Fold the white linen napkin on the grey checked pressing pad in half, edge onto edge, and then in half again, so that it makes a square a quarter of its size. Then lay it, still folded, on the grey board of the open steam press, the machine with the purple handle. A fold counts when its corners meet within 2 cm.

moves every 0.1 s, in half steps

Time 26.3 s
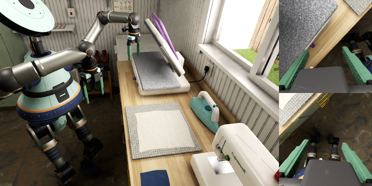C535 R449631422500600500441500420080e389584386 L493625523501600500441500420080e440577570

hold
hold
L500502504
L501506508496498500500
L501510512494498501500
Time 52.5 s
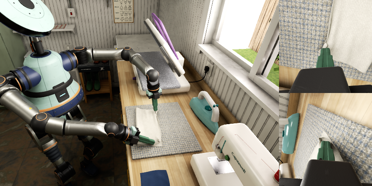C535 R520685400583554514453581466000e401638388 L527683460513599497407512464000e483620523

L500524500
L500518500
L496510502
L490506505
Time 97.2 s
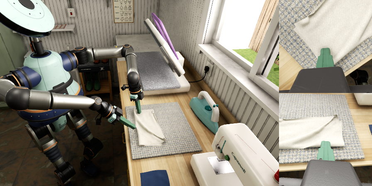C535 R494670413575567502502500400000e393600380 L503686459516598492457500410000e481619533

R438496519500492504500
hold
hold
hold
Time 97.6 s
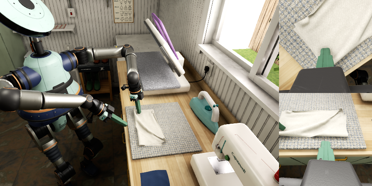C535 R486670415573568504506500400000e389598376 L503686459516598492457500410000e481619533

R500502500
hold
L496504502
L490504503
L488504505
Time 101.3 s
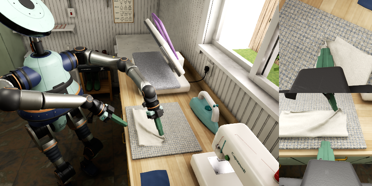C535 R486670415573568505506500400000e389598376 L532682411531587462422500437000e479625497

L508518485
L512510483
L510504483
L509506487
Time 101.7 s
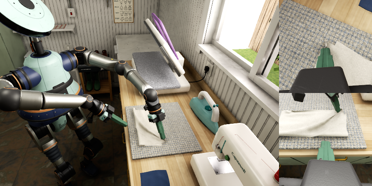C535 R486670415573568505506500400000e389598376 L534684408530588462422500437000e476627490

L505508493
L502512498
L500516498
L500522498
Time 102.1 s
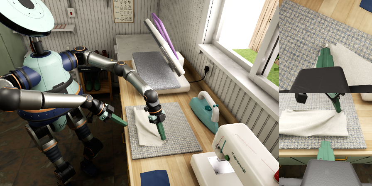C535 R485670416573568504506500400000e389598376 L534685407531587462422500437000e475628488

L500524498
hold
hold
L500506498
L500488498
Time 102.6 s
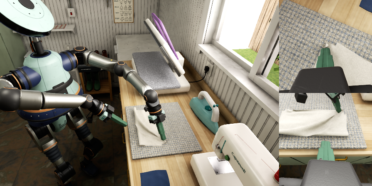C535 R486670415573568505506500400000e389598376 L534685407531587462422500437000e475628488

L502472498e500480500
L500462500e504474498
L500466500
L502476498
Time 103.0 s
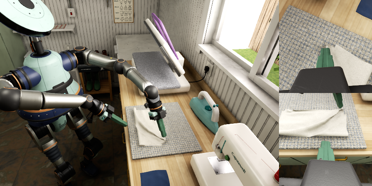C535 R486670415573568505506500400000e389598376 L534678407531587462422500437000e475624488

L502484498
hold
hold
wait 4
L500500502
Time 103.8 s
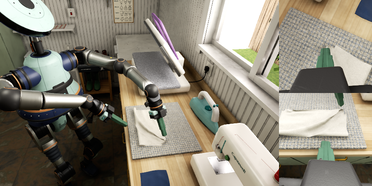C535 R486670415573568505506500400000e389598376 L534677407531587462422500437000e475623488

hold
hold
hold
R519500526498496502500 L505500493
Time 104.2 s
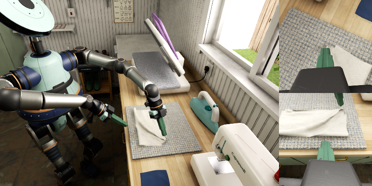C535 R486670416573568505506500400000e389598376 L535677407531587462422500437000e475623488

R536502554498492502500 L509500489
R546504570500490502500 L509502489
R546504570500490502500 L507500491
R546504569500492500500 L503500490
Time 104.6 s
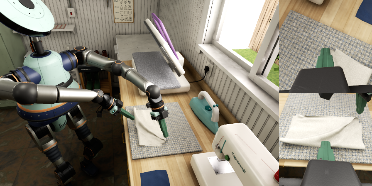C535 R496671430571569510513500401000e398599387 L536677405530588462422500437000e472623482

R548506571500494500500 L503500492
R550508571500496500500 L503502494
R552512573 L502504496
R553524577 L498510496
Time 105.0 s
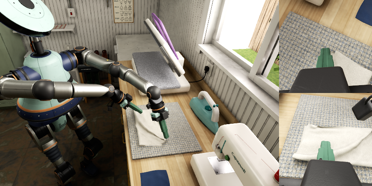C535 R507673446571570511516500401000e407605401 L536678404530588462422500437000e469624478

R552536575e532578571 L496518496
R538542550e521580550 L496520496
R520542520e507556525 L493520495
R509534505e503532512 L489520491
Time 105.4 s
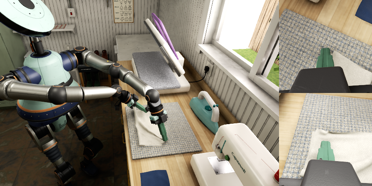C535 R514682455571570511516500401000e412620413 L535682402530587462422500437000e469626478

R502528502e501518508 L491520491
R500520500e498514500 L491516491
R500514500e498516498 L493514493
R500508498 L498508496
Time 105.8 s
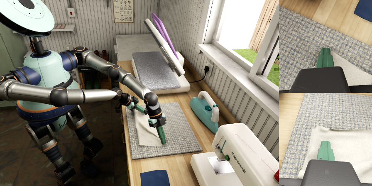C535 R514686455571569511516500401000e413623413 L533685401531587462422500437000e468627477

hold
hold
hold
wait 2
R490504499 L500502496
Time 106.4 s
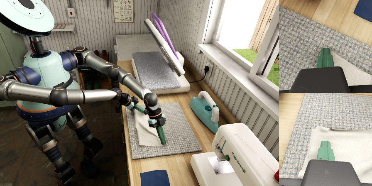C535 R514686455571569511516500401000e413624413 L533685401531587462422500437000e468628477

R482504500 L499504492
R482504500 L497504490
R488504499 L497502492
R494498499 L500498496
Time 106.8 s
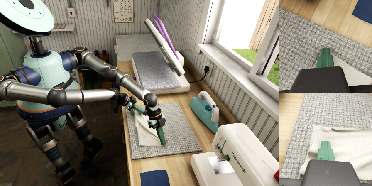C535 R511686455572569511516500401000e412622411 L533685399531588462422500437000e465628472

R494492497500498502500 L498492498
R485476492 L498482502
R474462483 L497474506
R455446471 L491466509
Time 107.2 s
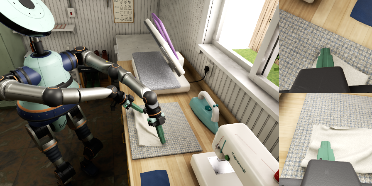C535 R507680453571569512516500401000e411617406 L532681400531587462422500437000e468626477

R442440462 L491464511
R459458474 L493478507
L496492502
hold
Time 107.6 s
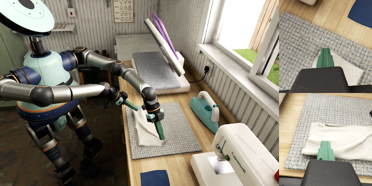C535 R500672448571569512516500401000e406609396 L531677401531587462422500437000e472624482

R500502500 L502500500
hold
hold
R488502505500494502510 L497494532500490500500
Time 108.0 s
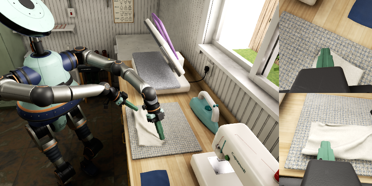C535 R499672449571570512517500401000e406609396 L531677401531587463423500436000e472623482

R475502511498488502508 L495486563502482502500e543478586
R469500513498486502513 L493482583502478502500e538474594
R467502514498486504500 L489484586500476502500e530476593
R469504513500488504513 L488490590500476502500e522478594
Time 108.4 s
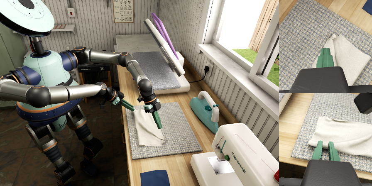C535 R493673451567571519527500404018e404607393 L529673419536588468435500424000e480619501

R475502515500492502500 L485492588502476502500e513484585
R479502514500496500504 L483498588502476502500e508488578
R483502514500498500500 L481502589500474502500e504490576
R487504513500498502505 L479508589502472502500e500496572
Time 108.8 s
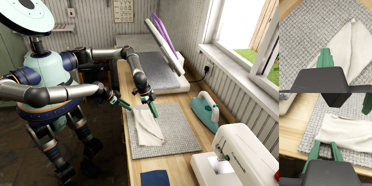C535 R489673454567572521530500404029e404607392 L525673438541588476450500413000e482616519

R491502513 L477512585502474502500
R491502513500500500505 L478516579500478500500
R493502509 L480522573500482500500
R497500506 L482532558502488502500
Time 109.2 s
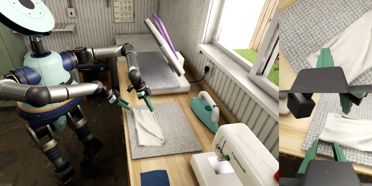C535 R487674457566572521530500405035e404607393 L521677454544588482464500407000e481617533

L484544542
L491546525
L495536513
L498520502
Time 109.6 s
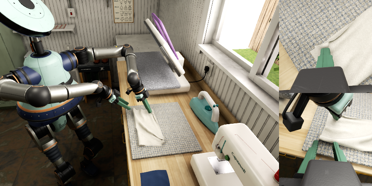C535 R487674457566572521530500405035e404607393 L519685459544588483465500406000e480620538

R500500498 L500508500
hold
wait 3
L498504504
L495504511
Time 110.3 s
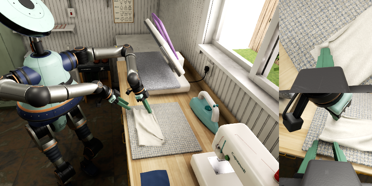C535 R487674457566572521530500405035e404607393 L519685459544588483465500406000e480621539

L494504517
L492504519
L492504517
L495500513
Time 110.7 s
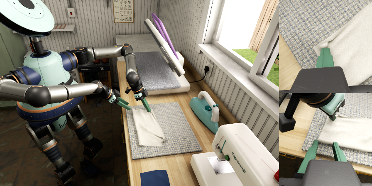C535 R487674457566572521530500405035e404607393 L518685462544588483465500406000e479621542

L499494506500500500510
L502484500500498496500
L502472496497496492519e500486498
R500500500 L499462492497492488500
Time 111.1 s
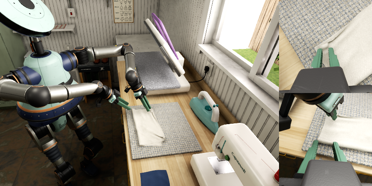C535 R487674457566572521530500405035e404607393 L518682463547587483466500406018e479619543

L501458492495490487500
L501472494497492490500
L502490498
hold
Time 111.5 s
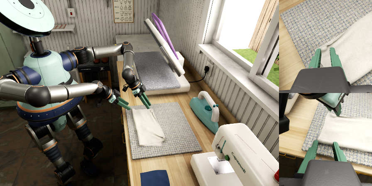C535 R487674457566572521530500405035e404607393 L518676461553583484471500404020e479618542

hold
R526518513498484498500 L493512513495502494507
R549536527496470498500 L486524524491502491514
R547542527494472499500 L486530522491502493500
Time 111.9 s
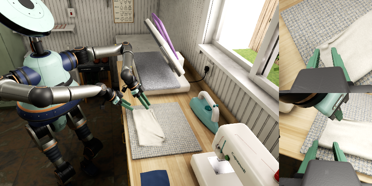C535 R492678459564572527540499408035e406610396 L516678464556581481470498404032e478620546

R530538519496482496500 L491530513495502494500
R515540506500490498500 L494534505
R506536501 L498536502
R500522500500500500500 L500522500
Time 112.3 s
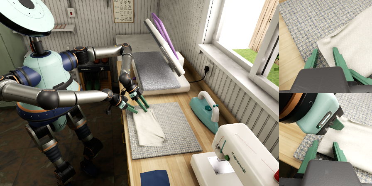C535 R497686462562572531548497412035e409617400 L515685465558578479469497405034e477623548

R498510500500500500492 L500512502500500502495
R502510498 L500514500
R505510489498502502493 L500514496500500502490
R507510487 L499512492
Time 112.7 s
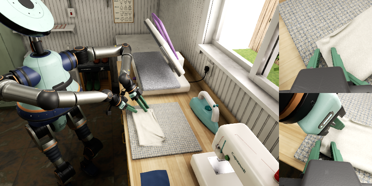C535 R496686462563571532548497412022e409617400 L515685465559578478469496405024e477623548

R506510485498502500495 L499512494502500502492
R506508485 L497514492
R506510485496500502494 L500514496502498502496
L499514494502500504500
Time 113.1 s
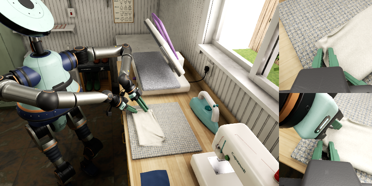C535 R497686460563571532548497412012e408617399 L514685463559578478470496405012e478623546

R505508491498502502500 L500514496
R503508492498502502494 L500514496502500504494
R503510492498502502494 L500514498502500502494
hold
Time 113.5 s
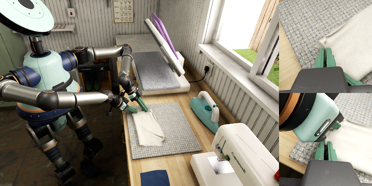C535 R498686460563571532548497412006e408617399 L514685462559578478470496405004e478623545

L500514504
hold
hold
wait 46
R502482482500504502500 L503486490499500506500e505486489
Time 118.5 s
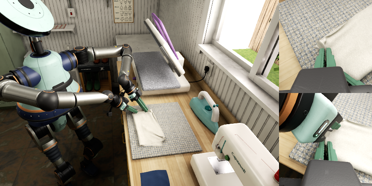C535 R498686459563571532548497412006e408617399 L514685462559578478469496405003e478623545

R505456467500508502500 L505460473497500510500
R508440459502510500500 L508440459493500509500
R504444459504512502500 L503444455493498509500
R507452453504514502500 L507450449491500509500
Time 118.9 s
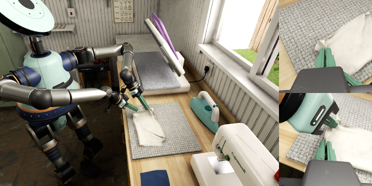C535 R499674450565571528540499408003e405611394 L515673454553581474471489405002e480619541

R508458447504514502500 L508456445489500509500
R508462443506514501500 L508462441489500511500
R507464439506514499500 L507466435489500511500
R509474435506516499500 L509474431487500511500
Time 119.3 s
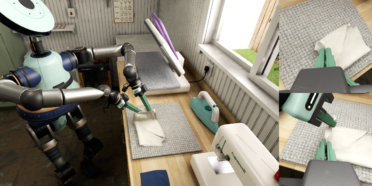C535 R500666438567570524530503405003e401607388 L517665440546583468472479406002e481616532

R509484435506516501500 L509482433487500511500e506492447
R509496437504514502500 L509496435489500509500e504494447
R509508437504512500500 L509508433491500509500
R509522435504512500500 L509522435491500509500
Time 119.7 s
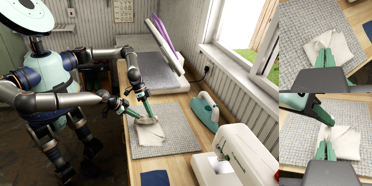C535 R502666424569570519520507402003e398608383 L519665426539583462474470408002e482616521

R511530436504512500500 L509530435491500507500
R509544437504512502500 L507542435491500507500
R508548441504510502500 L507548437491500507500
R506532463502506500500 L506534461
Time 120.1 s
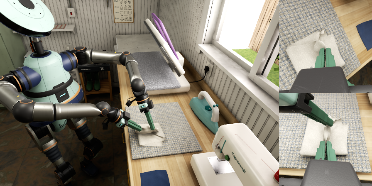C535 R504675411570570516513510401003e396614380 L520674412534583457476463410002e482621509

R503512488
L500498502
hold
hold
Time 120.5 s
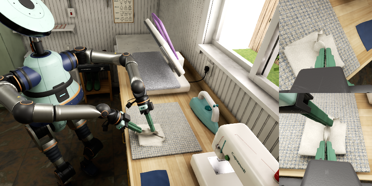C535 R504675410570569516512510401003e396615379 L520674412535583456476463410002e481622507

R501510490 L501510488
R501522474 L499524472
R500532462 L498534460
R500534460 L500536460
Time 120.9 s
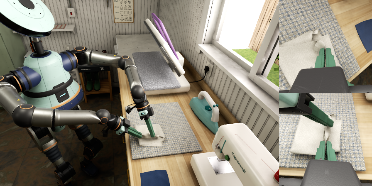C535 R504680404570570516512510401003e395619378 L520680406535583456476463410002e480625502

R499524474 L501524472
R501510490
L500500498
hold
hold
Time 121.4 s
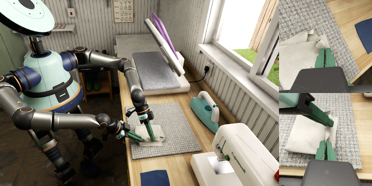C535 R504682402570569516512510401003e395622377 L520682403535583456476463410002e479626498

R500500500500500500521 L500500500500500500521
hold
hold
hold
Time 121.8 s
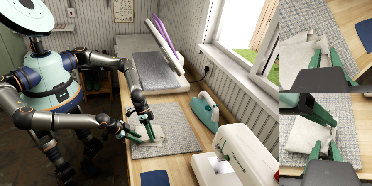C535 R504682402570569516512510401024e395622377 L520682403535583456476463410023e479626498

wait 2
R500500498 L500498498
R501496494 L501496494
R501486490 L501486490
R501464490 L501464490
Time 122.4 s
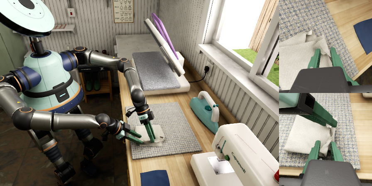C535 R504681401570570516512510401024e394621377 L520681402535583456476463410023e479626496

R500444496 L502444496e500470500
R499438508 L499438508e505466512
R498450514e500476500 L500450514e506472515
R499476510e498478502 L499476508
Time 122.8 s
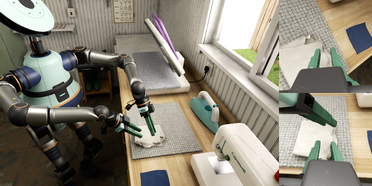C535 R504669402570569516512510401024e393615376 L520669403535583456476463410023e479620498

R500494502 L500494502
hold
hold
L513502505505512493497
